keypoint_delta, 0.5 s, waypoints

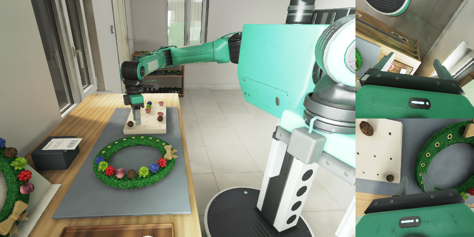R -171 375 772, 0 100 0, 38 0 -92, 39. L 193 232 225, 0 100 0, 35 0 -94, 110. Base. Camera 485, 0 43 90, 100 -1 0

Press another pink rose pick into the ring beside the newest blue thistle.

R539499596475500479528500522 L500500500 B500500500
